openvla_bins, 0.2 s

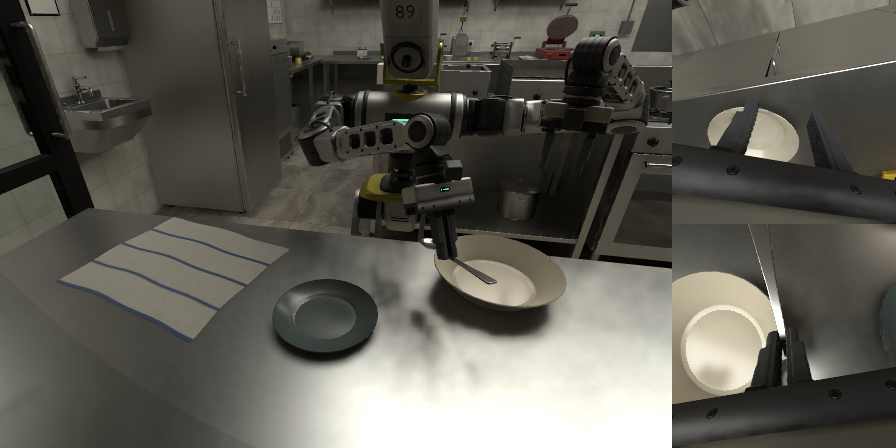R 191 48 639, 17 99 3, -94 17 -29, 7. L 459 -118 757, -9 93 36, 79 29 -54, 52. Camera 453, -1 -88 -48

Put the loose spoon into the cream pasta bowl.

163 125 137 124 109 116 0 128 128 128 128 128 128 121
